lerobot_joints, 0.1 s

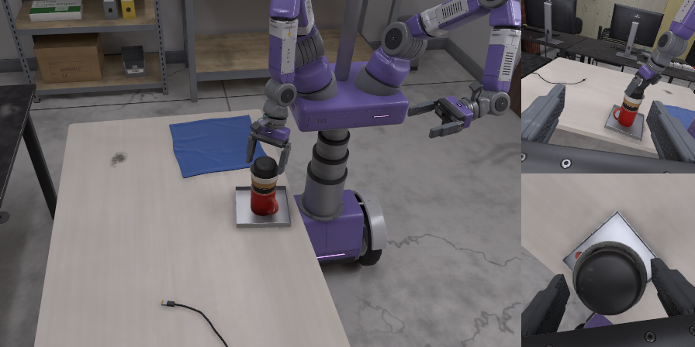R joints -6 22 -38 143 -138 11 -34, 317 -342 189, 24 -19 -95, -62 -79 0, 94. L joints 17 31 -2 121 69 73 27, 410 70 369, 14 -99 -10, -99 -14 1, 94. Torso joints 255. Camera 1356 -605 1084, -73 18 -66, 20 98 5
{"right_j1.pos": -6.4, "right_j2.pos": 21.8, "right_j3.pos": -37.8, "right_j4.pos": 143.0, "right_j5.pos": -137.9, "right_j6.pos": 10.9, "right_j7.pos": -33.8, "right_grip.pos": 100, "left_j1.pos": 16.6, "left_j2.pos": 30.6, "left_j3.pos": -2.5, "left_j4.pos": 120.6, "left_j5.pos": 69.4, "left_j6.pos": 73.2, "left_j7.pos": 27.0, "left_grip.pos": 100, "t1.pos": 255.2}

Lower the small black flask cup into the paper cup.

{"right_j1.pos": -7.1, "right_j2.pos": 21.7, "right_j3.pos": -38.4, "right_j4.pos": 143.0, "right_j5.pos": -137.5, "right_j6.pos": 10.6, "right_j7.pos": -34.1, "right_grip.pos": 100, "left_j1.pos": 16.6, "left_j2.pos": 30.6, "left_j3.pos": -2.5, "left_j4.pos": 120.6, "left_j5.pos": 69.4, "left_j6.pos": 73.1, "left_j7.pos": 27.0, "left_grip.pos": 100, "t1.pos": 255.2}
